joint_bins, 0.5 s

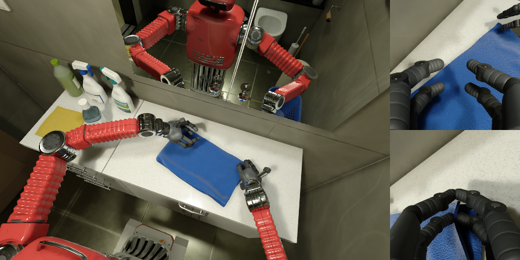R joints 58 70 -43 111 -123 56 -22, 643 -376 50, 77 13 -62, -23 -85 -47, 0, tips 18 -4 147, 18 5 148, -18 9 145, -18 -7 145. L joints 100 20 -82 83 -93 47 -85, 664 -106 127, 39 -69 -61, -87 -50 0, 29, tips 18 22 147, 18 -22 146, -18 -22 146, -18 22 146. Torso joints 313. Camera 257 -206 922, 48 11 -87, 32 -95 5

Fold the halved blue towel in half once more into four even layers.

128 128 128 129 128 128 129 0 128 128 128 128 128 128 128 128 128 128 128 128 131 124 123 135 112 126 150 55 128 126 128 128 129 128 128 129 128 128 127 128 128
